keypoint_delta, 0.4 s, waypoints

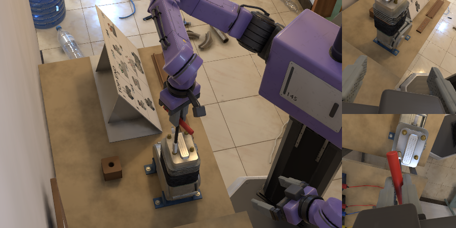R 69 1133 827, 0 100 0, 77 0 64, 13. L 313 1227 664, -53 59 61, 75 0 66, 94. Base. Camera 1592, 4 80 60, 100 -5 0

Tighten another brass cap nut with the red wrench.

R499499498529500492473500507 L500500500 B500500500
